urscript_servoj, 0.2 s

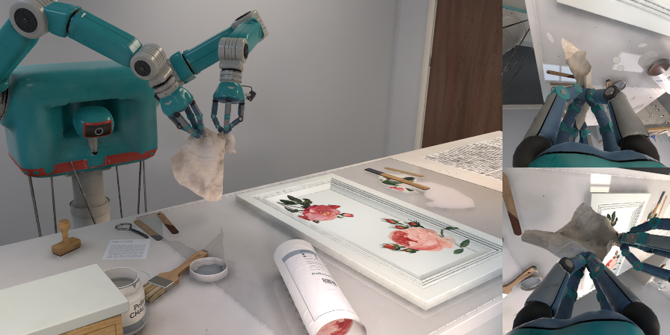R joints 141 12 -128 75 6 37 169, 454 154 248, 11 52 -85, 68 58 45, 0, tips 0 -5 125, 4 0 127, 0 7 125, -7 0 127. L joints 121 77 -109 112 -62 61 106, 451 245 238, 20 -24 -95, 55 83 -9, 0, tips 0 2 118, 3 0 118, 0 -8 122, -7 0 121. Torso joints 480. Camera 1605 -476 566, -78 54 -30, 57 82 1
servoj([2.4549, 0.2166, -2.2261, 1.3050, 0.1130, 0.6404, 2.9508]) # right
rq_move(255) # right
set_thumb([0.000, -0.005, 0.125]) # right
set_index([0.004, 0.000, 0.127]) # right
set_middle([0.000, 0.007, 0.125]) # right
set_ring([-0.007, 0.000, 0.127]) # right
servoj([2.1170, 1.3512, -1.9020, 1.9530, -1.0756, 1.0586, 1.8446]) # left
rq_move(255) # left
set_thumb([0.000, 0.002, 0.118]) # left
set_index([0.003, 0.000, 0.118]) # left
set_middle([0.000, -0.008, 0.122]) # left
set_ring([-0.007, 0.000, 0.121]) # left
set_torso([0.480])

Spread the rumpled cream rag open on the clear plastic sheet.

set_thumb([0.000, 0.034, 0.089]) # right
set_index([-0.047, 0.000, 0.068]) # right
set_middle([0.000, -0.037, 0.072]) # right
set_ring([0.040, 0.000, 0.068]) # right
set_thumb([0.000, -0.020, 0.098]) # left
set_index([-0.029, 0.000, 0.084]) # left
set_middle([0.000, 0.030, 0.080]) # left
set_ring([0.029, 0.000, 0.082]) # left
